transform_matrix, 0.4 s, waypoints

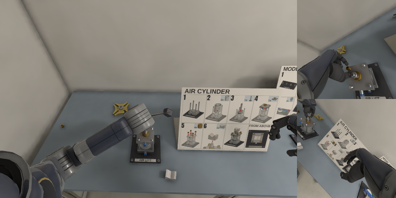R 402 -293 290, 0 0 -100, 87 50 0, 34, tips 15 22 125, 23 71 125, 6 71 125, -10 41 66, -21 39 60. L 455 155 130, 1 0 -100, -87 -50 -1, 11, tips 15 -29 124, 15 -65 126, 7 -43 74, -10 -41 66, -22 -39 59. Base. Head 15 45. Camera 111 20 668, 68 18 -71, 26 -97 0
right matrix: -0.499 0.867 -0.004 0.402 0.867 0.499 0.000 -0.293 0.002 -0.004 -1.000 0.290; gripper: 0.034; thumb: 0.015 0.022 0.125; index: 0.023 0.071 0.125; middle: 0.006 0.071 0.125; ring: -0.010 0.041 0.066; little: -0.021 0.039 0.060
left matrix: 0.498 -0.867 0.007 0.455 -0.867 -0.498 0.003 0.155 0.001 -0.007 -1.000 0.130; gripper: 0.011; thumb: 0.015 -0.029 0.124; index: 0.015 -0.065 0.126; middle: 0.007 -0.043 0.074; ring: -0.010 -0.041 0.066; little: -0.022 -0.039 0.059
base: 0.000 0.000 0.000
head: 0.263 0.787

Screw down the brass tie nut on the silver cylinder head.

right matrix: -0.499 0.866 -0.005 0.402 0.867 0.499 -0.001 -0.293 0.002 -0.004 -1.000 0.290; ring: -0.010 0.041 0.065
left matrix: 0.475 -0.880 0.006 0.456 -0.880 -0.475 0.003 0.155 0.000 -0.007 -1.000 0.130; gripper: 0.003; thumb: 0.015 -0.034 0.124; index: 0.015 -0.059 0.126; ring: -0.010 -0.041 0.065; little: -0.021 -0.039 0.059
head: 0.263 0.784
